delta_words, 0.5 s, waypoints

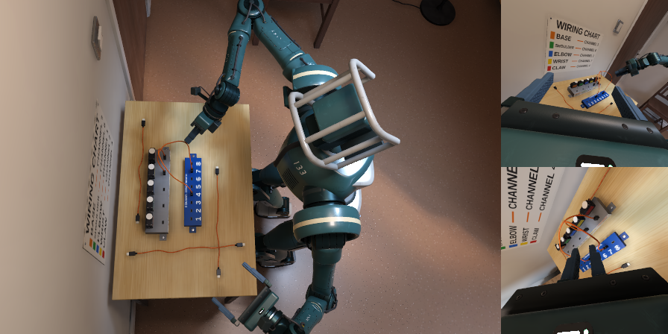R -22 1312 591, -50 79 -36, 38 57 73, 19. L 108 1200 122, -74 12 66, 65 -10 75, 110. Base. Camera 1505, 12 93 35, 99 -13 0

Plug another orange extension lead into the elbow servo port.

R left 83 down 3 away 62 tipnear 24 cw 20 tipright 10 L right 0 B500500500
